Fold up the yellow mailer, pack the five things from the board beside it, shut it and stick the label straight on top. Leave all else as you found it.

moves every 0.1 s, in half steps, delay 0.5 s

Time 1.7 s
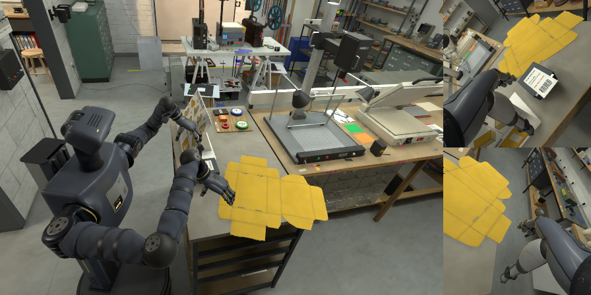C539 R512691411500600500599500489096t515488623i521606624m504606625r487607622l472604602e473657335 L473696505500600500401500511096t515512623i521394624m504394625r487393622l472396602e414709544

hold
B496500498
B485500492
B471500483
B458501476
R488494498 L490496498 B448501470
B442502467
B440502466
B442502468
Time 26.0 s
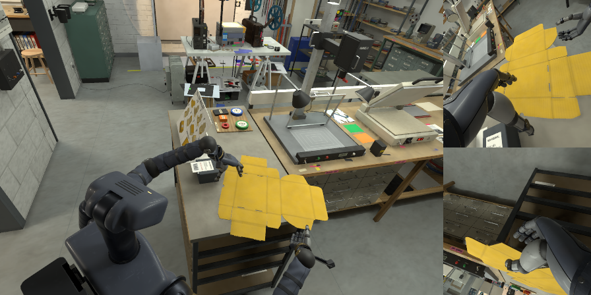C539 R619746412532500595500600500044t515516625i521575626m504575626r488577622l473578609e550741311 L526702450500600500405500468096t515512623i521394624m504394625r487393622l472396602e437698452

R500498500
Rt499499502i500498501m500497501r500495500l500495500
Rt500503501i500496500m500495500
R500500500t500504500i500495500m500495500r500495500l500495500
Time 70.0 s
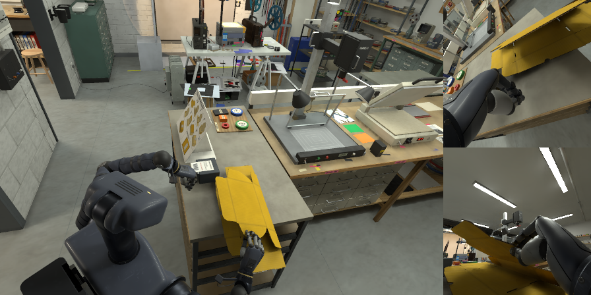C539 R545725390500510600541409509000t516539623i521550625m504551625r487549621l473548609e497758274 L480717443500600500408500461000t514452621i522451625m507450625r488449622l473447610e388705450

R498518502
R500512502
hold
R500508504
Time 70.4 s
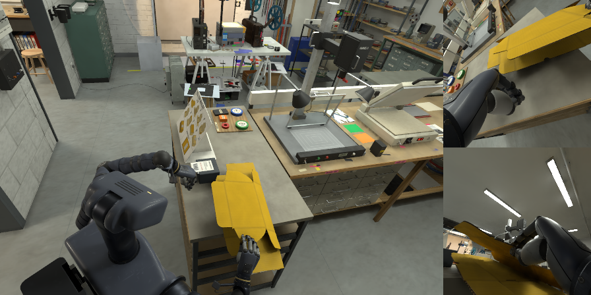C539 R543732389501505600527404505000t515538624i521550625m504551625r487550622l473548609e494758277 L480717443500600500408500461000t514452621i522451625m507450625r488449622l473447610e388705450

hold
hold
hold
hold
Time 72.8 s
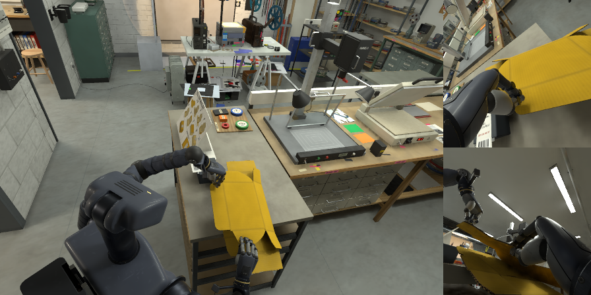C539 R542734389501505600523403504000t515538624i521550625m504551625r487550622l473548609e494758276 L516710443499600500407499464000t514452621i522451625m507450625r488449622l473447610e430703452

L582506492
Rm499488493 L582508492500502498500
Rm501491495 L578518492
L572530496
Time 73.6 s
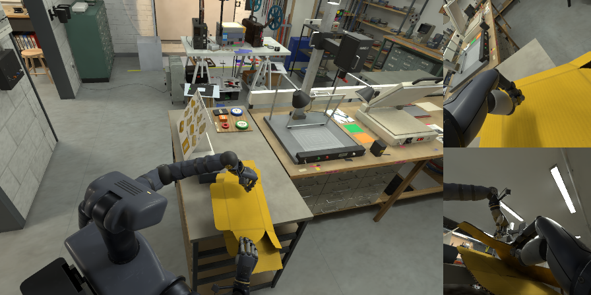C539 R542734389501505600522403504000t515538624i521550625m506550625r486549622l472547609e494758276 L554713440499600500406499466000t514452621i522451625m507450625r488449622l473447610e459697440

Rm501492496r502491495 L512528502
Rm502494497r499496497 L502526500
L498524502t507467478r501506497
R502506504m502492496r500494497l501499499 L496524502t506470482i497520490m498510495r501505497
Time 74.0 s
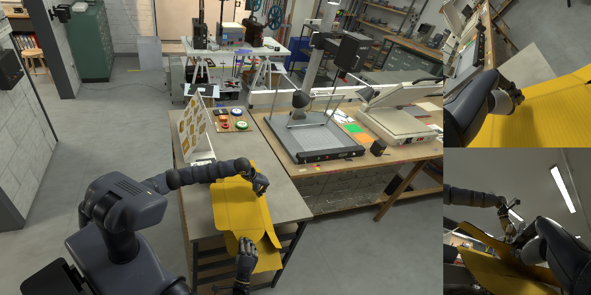C539 R542734389501505600522403504000t515538624i521550625m504551625r486549622l472547609e494758276 L564721440499600500406499466000t514452621i522451625m507450625r488449622l473447610e465698435

L496524500t505474485i497517491m498509495r501503498
Rm501490495r501493496 L498524498t505479489i498515493m499508496
L498524498t505484493i498512495m501508497r500498501l500504500
L498524500t504488495i499509496m501507498
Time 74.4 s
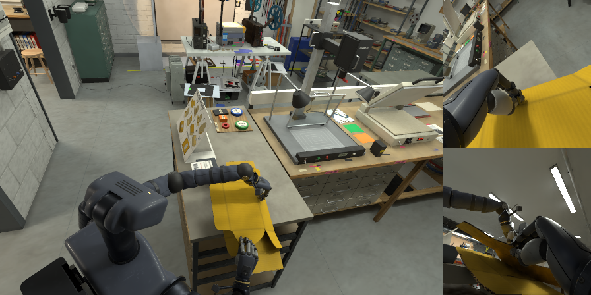C539 R542734389501505600523403505000t514538624i521550625m503551625r488551621l472548609e494758276 L566728440500600500406500466000t514452621i522451625m507450625r488450621l473447610e465700434

L498522502t504493497i500508497m501505498r499497501
Rt505540477i498479489m502491496l502497499 L498520500t503498500i498504499m501503499r499497501
R504508500498502504500 L500518500t503500500i499503499
L498522498t502499500
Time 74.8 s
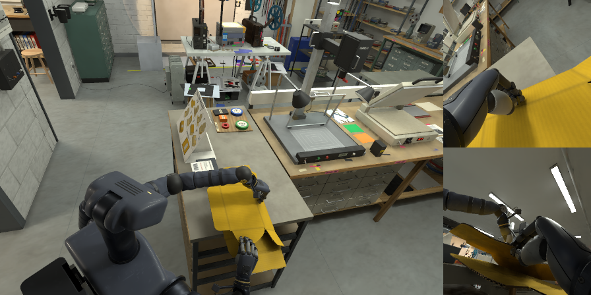C539 R542734389501505600523403505000t514538623i521550625m503551625r488551621l472549609e495758276 L565732440500600500406500466000t512451621i520451625m503450625r489453619l473447610e464703434

Rm502490495r501493497 L498526500
L498528500
Rt506540477m501489494l503496498 L496530500
Rm500488493 L496530500
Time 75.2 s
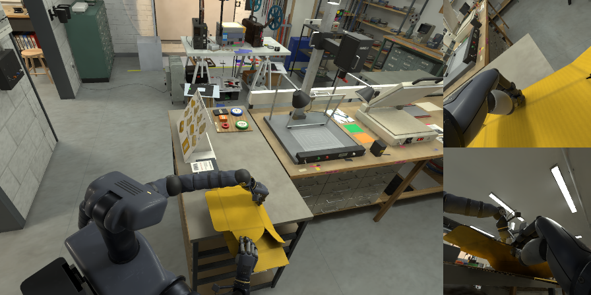C539 R542734390501505600522403505000t514538624i521550625m503552626r488551621l472549609e494759276 L565735440501600500406501466000t513453622i522450626m504451625r488450621l473451610e463705434

hold
Rm501490495
Rm503492496
hold
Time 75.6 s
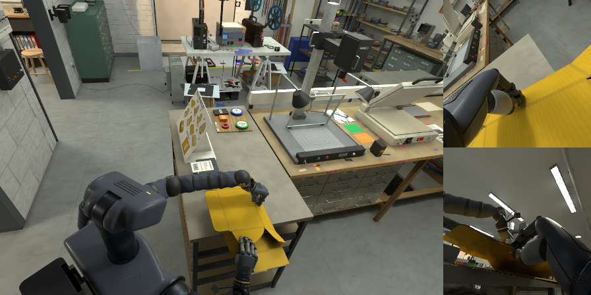C539 R542734389501505600523403505000t514538624i521550625m505551626r488551621l472549609e494759276 L565736440502600501406502467000t513453622i522450626m504451625r488449621l473451610e463706434

hold
R506506502m501489494
hold
hold
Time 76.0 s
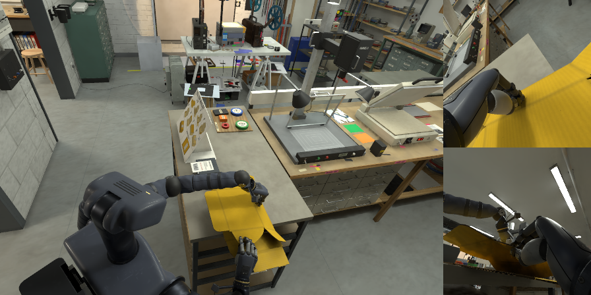C539 R541734389501505600523403504000t514538624i521549625m502551625r488551621l472548609e494759276 L565736440502600501406502467000t513453622i522450626m504451625r488449621l473451610e463706434

hold
hold
hold
hold
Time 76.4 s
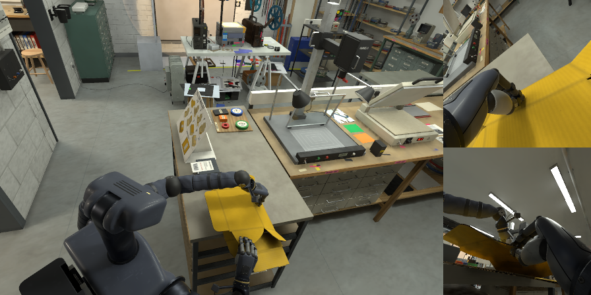C539 R541734389501505600523403505000t515538624i521550625m504551625r488551621l473548609e494759276 L565736440502600501406502467000t513453622i522450626m504451625r488449621l473451610e463706434

hold
hold
hold
hold
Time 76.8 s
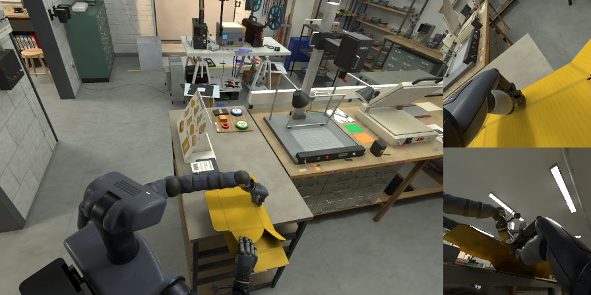C539 R541734389501505600523403505000t515538624i521550625m504551625r488551621l473548609e494759276 L565736440502600501406502467000t513453622i522450626m504451625r488449621l473451610e463706434

hold
hold
hold
R506502504498502506500e508498492 L498518500
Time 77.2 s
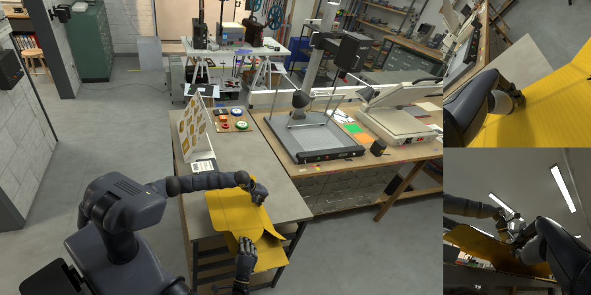C539 R541734389501505600523403505000t515538624i521550625m504551625r488551621l473548609e494759276 L565736440502600501406502466000t513453622i522450626m504451625r488449621l473451610e463706434

R506494504496502510500 L498510500
R510490504494500514500 L498504500
R510486506494500516500e516494488 L498500500
R512482506494502518500 L498494500
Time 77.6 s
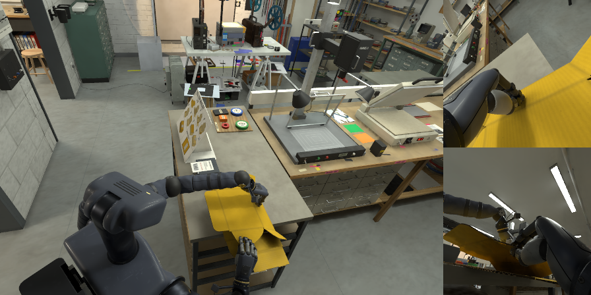C539 R541734389501505600523403505000t515538624i521550625m504551625r488551621l473548609e494758276 L565736440501600501406502466000t513453622i522450626m504451625r488449621l473451610e463706434

R514478506494502520500 L498486502
R516476508494500520500 L500472502
R516476506494500520500 L500460502t502502501i499501499m500499499r500499501l500496500
R516478504496502518500 L502448500
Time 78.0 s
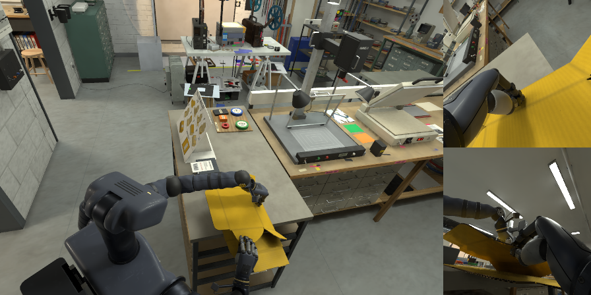C539 R542731389500507600530405507000t515538624i521550625m504551625r488551621l473548609e497758273 L565736440501600500406501466000t513453622i522450626m504450626r488449621l473451610e463705434

R512482504496502516500 L500442500m500500499
R508490504 L500460502t503498500i499502499m500501499r500501500
R504498500 L500486500t503497499i499503499m500502499
R502502500 Lt503496499r500501499
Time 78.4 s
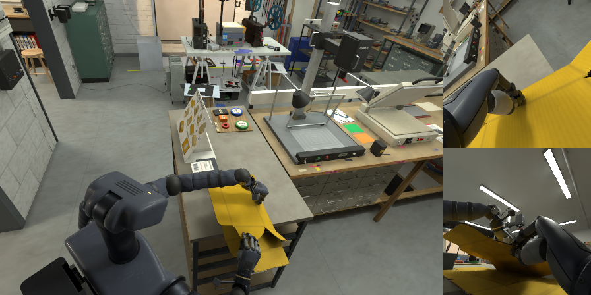C539 R544726390499510599541409510000t515538624i521550625m504551625r488550621l473548609e501757272 L564732440500600500406500466000t513454623i522450625m504451626r488449621l473451610e464703434

Lt503496499i499504499r500501499
Lt503494498i499505498m501503499
Lm501503498
Lt503493498i499507497
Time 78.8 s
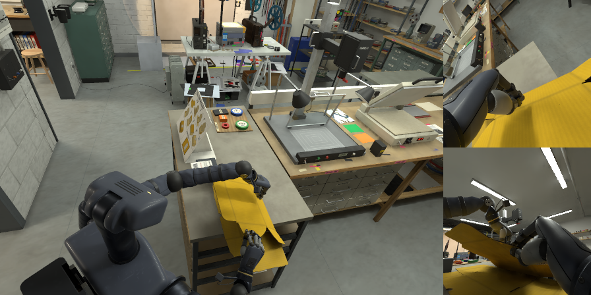C539 R546722391499512599548413511000t515538624i521550625m504551625r488550621l473548609e504756271 L564722440500600500406500466000t513454623i521450625m504450625r488449622l473447610e465698435

Rt506540477i498480490m501489494r501495498l502497498 Lt504491496i499508496m500504497
Lt504489495i499510496m500505497r500501500
Rm499487492 L494490500t504487494i499511495m501506497
Ri498479489m497484490 L484476500t505484493i498513495m501507497r500501500e488488514
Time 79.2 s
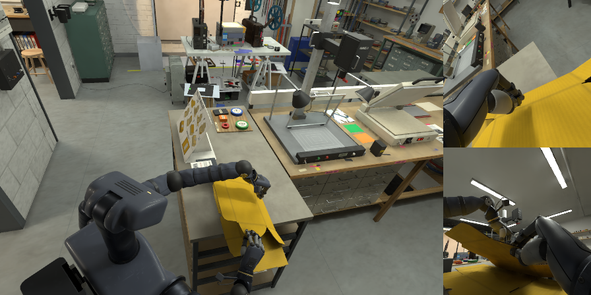C539 R546722391499512599548413511000t515538624i521550625m504551625r488550621l473547609e503756271 L564722440500600500406500466000t513453623i521449626m504449626r488450621l473447610e465699435

L474462501500498500500t505483492i498513494r500502499
Rt506540476m499486491l502498499 L466452501t505484492
Rm500488493 L460444501t504488495i499510496m501506497r500501500
Rm501490495 L452438503500498502500t504486493i497510495m501507496
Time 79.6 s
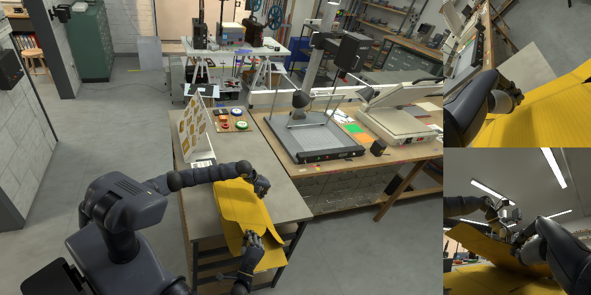C539 R546723391499512599548413511000t516538624i521550625m508550625r488550621l473547608e503756271 L564722440500600500406500466000t513451622i522449625m503449625r488450621l473447610e465698435

Ri498480490m502493497 L444446503500496502500t504485493
Rm501492496 L436460501t505484492i498512495
Ri498479489m500488493 L428472504t506480490i500514494m501509496
Rm501489494 L422478504498498500500m501509495
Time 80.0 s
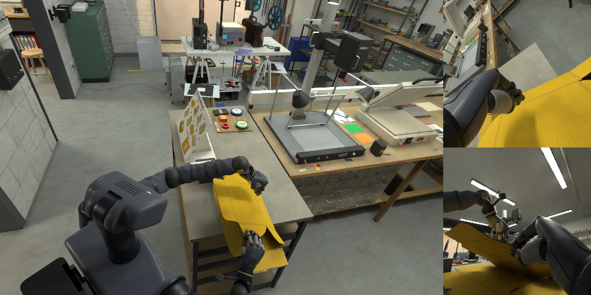C539 R546722391499512599548413511000t515538624i521550625m503550625r488550621l473546608e503756271 L558713440500600500406500465000t513450622i523452625m503449626r487452620l473447610e460695440

L422482504t506483492i499512495m502508496
Rm500488493 L422484504500498502500t506484493m502508496
Rm501489494 L422484504500498502500t506483492e443498525
L420486504t506484492
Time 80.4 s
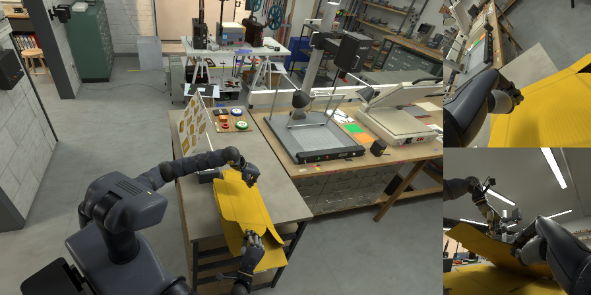C539 R546722391499512599548413511000t515538624i521550625m503551625r488550621l473547608e503756271 L545702440500600500407500464000t512450622i520450625m503448626r487452621l473447610e452694445

Rm499487492 L420486504498498502500t506486493i500511495m501508496
Rm498484490 L420486504t506485493
L420488504t506483491i499512494m501509495
Rm500488493 L420490506t506480489i498513493m502509495r501501499e422484516
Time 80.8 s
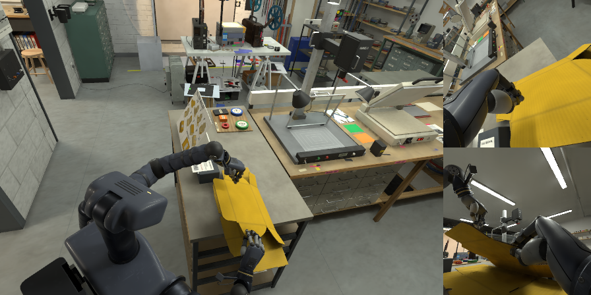C539 R546723391499512599548413511000t516538624i521550625m506550625r488550621l473547608e504757271 L526698441501600500408501462000t511450622i520451625m503448626r487452621l473447610e440695451

Rm501491496 L426490506t506478488i498514493m502510495
Rm502493497 L432490506t508472483i499518491m502512494r501502499
L446494503t508469479i498519489m501514492e448494503
Rm501491495 L460494501t507471481i497518490m501513493
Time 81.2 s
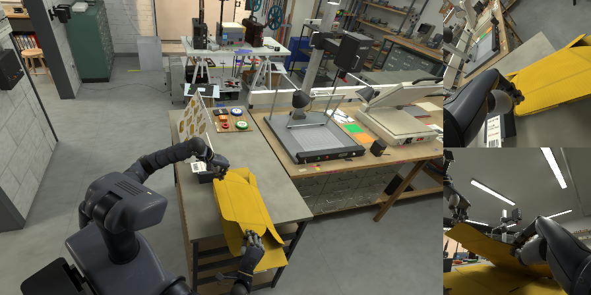C539 R546722391499512599548413511000t515538624i521550625m504550625r488550621l473546608e504757271 L511695441501600500408501461000t512450622i522452625m503448626r487452621l473447610e427696455

Rm501489494 L476496501t508470480
Lt508468478i497519489m500515492
Rm501490495 Li497519489
Rm500488493
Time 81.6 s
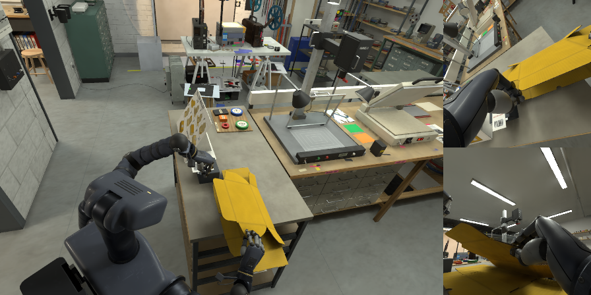C539 R546722391499512599548413511000t515538624i521550625m504551625r488550621l473546608e503756271 L494693442500600500408500461000t513449621i521453624m504447626r489454619l473447610e412693457

L500500500t508469479i497518490
Rm501490494 Lt508470480m499516492
R502500502m500488493l501498499 Lm499515492
R506494502498500506500 Lt507474484i498515492m501513493
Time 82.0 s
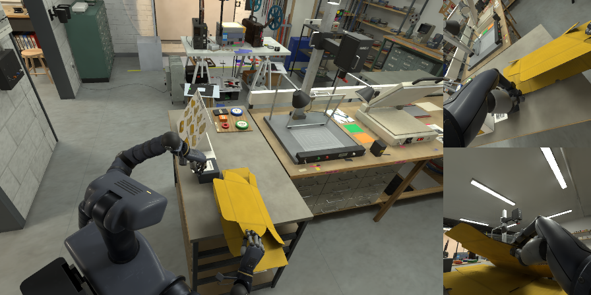C539 R546723391499512599548413511000t515538624i521550625m505550625r488550621l473546608e503756271 L490692442500600500408500461000t513449621i522454624m507446627r489454619l473447610e409693457

R510488502496500512500m501490495 Lt506482491i498510495m503509495r499498501
R514482504496500516500t507541476m503494498 Lt506477486i498514493m501512494r499499500
R516478504496500518500 Lt507471481i497517491m500514493r500500499
R520474506494500520500m501489494 Lt506475484i497515492m502513493r500501500
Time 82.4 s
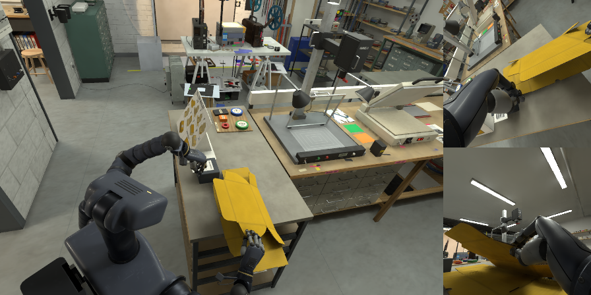C539 R546723391499512599548413511000t516538624i521550625m506550625r488550621l473546608e503756272 L490692442500600500408500461000t512448621i521454624m502448626r489454619l473447610e409693457

R522472505495500522500
R524472505495500524500 Lt507469479i497518490m499516492r500501500
R524472505495500524500m500488493 Lt508469478i498519489
R526472507495500522500 Lt508472481i498516491m499517491
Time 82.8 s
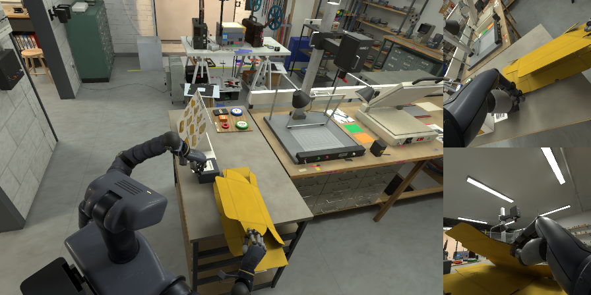C539 R549719391498514599555417513000t515538624i521550625m504551625r488550621l473546608e508755271 L490692442500600500408500461000t513447620i522454624m502448626r488453620l473447610e409693457

R528474507495500522500 Lt506488494i499508496m504508496r500498501
R528476505495500522500 Lt506482489i498512494m502510494r500499501
R528478507497502522500 Lt506473481i497516491m500514492r500500499
R528478507497502522500 Lt506475483i496516491m501513493r500501499
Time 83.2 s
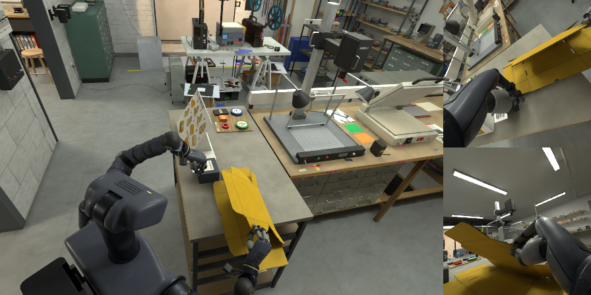C539 R553713392495517598567428516000t516538624i521550625m505550625r488550621l473546608e518753272 L490692442500600500408500461000t512447620i521456623m502445627r488454620l473447610e409693457

R528480507495500522500 Lt506479486i497514492m502511494
R530482507495500522500 Lt506483489i498512493m503509495r500499501
R534482507495500524500 Lt507483490i498512494
R534484507495500524500 Lt507480487i498513493m503510495
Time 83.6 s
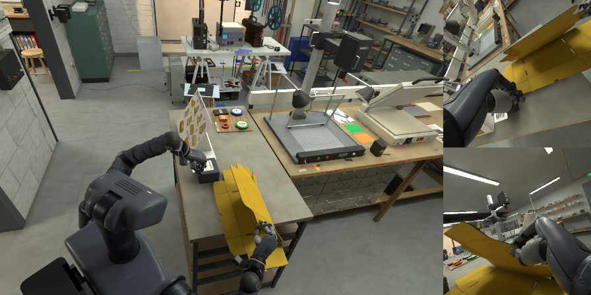C539 R559708394492520598578440518000t516538624i521550625m505550625r488550621l473546608e527751274 L490692442500600500408500461000t514444619i522455623m503449626r488453620l473447610e409693457

R534484507495500522500e546474511 Lt507477485i498516492m502511494r500501500
R534486509495500522500 Lt506480487i498514492m502510494r500500499
R534488509495500522500 Lt506486491i498511494m503508495r500499500
R532490507496500520500 Lt506487492
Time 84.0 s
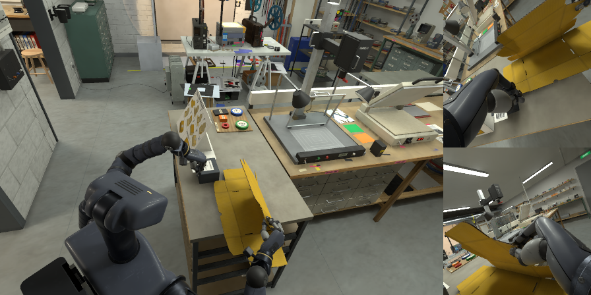C539 R566704395489522597586454520000t516538624i521550625m505550625r488550621l473546608e537747277 L490692442500600500408500461000t513443618i521456623m502450625r488454619l473447610e409693457

R530494505496500518500 Lt507480487i498514493m503510495r500500501
R524496503496500514500 Lt507476483i497516491m503512494r500501500
R516496502498500510500 Lt507478485i497515492m502511494
R508498500498500506500 Lt506485491i498511494m503508495r500499500
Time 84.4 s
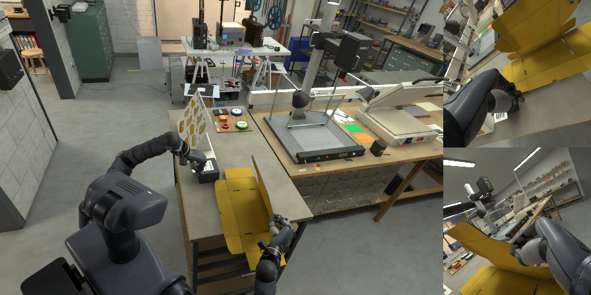C539 R573701397485523596593470521000t516538624i521550625m505550625r488550621l473546607e546742280 L490692442500600500408500461000t512442618i521456623m502450625r488454619l473447610e409693457

R502498500 Lt506488493i499510495m503507496
Lt506486491i498511494m503508495
Lt507481487i498515492m503510494r500501500
Lt508477484i498517490m502512493r500502499
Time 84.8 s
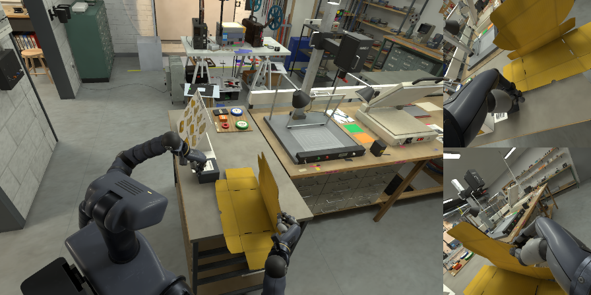C539 R579699398483524596596481522000t516538624i521550625m505550625r488550621l474546607e550738282 L491692442500600500408500461000t512441617i521456623m502450625r488454620l473447610e409693457

Lt507477483i498517490
Lt505477483
Li497516491
R498500500
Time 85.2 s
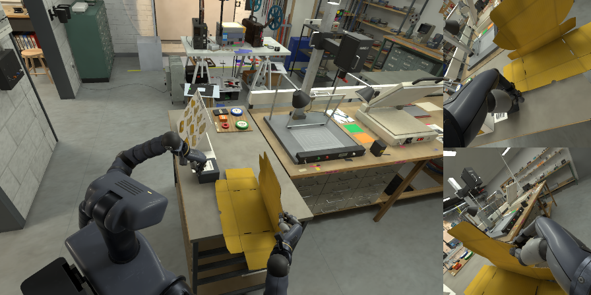C539 R580699398482524595596483522000t516538624i521550625m505550625r488549621l474546607e551738282 L491692442500600500408500461000t514441617i521455623m504449625r488453620l473447610e409693457

hold
hold
R500500500
R504498500500500502500
R508496500500500504500
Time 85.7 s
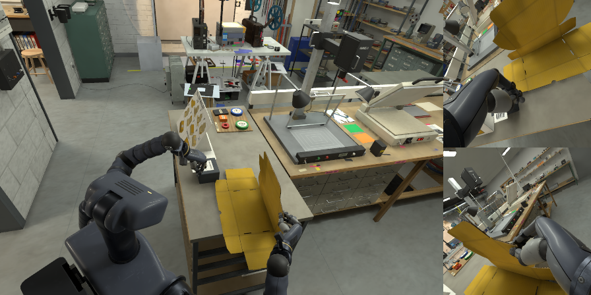C539 R579699398482524595596483522000t516538624i521550625m505550625r488549621l474545607e551738282 L491692442500600500408500461000t516442618i522456622m506450625r488455619l473447610e409693457

R512494502500500506500t505540476i498479489m500488493r500497499
R514494504498500506500
R516494504498500506500m501490495l500500501
R520494504498502508500m503495498r501497499
R520492504500502508500t505540476m502493497
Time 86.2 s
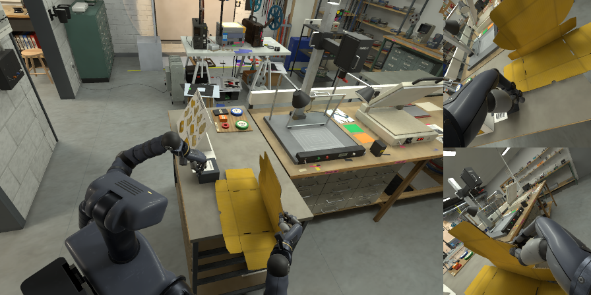C539 R580699398482524595596484522000t516538624i521550625m505550625r488549621l474545607e551738282 L491692442500600500408500461000t516442618i522456622m506450625r488455619l473447610e409693457

R520492504500500508500i497477488m500488493l499500500
R520494504498500508500e516482502
R518496504498500510500
R518498504498500510500i497478488m499485490r500499500
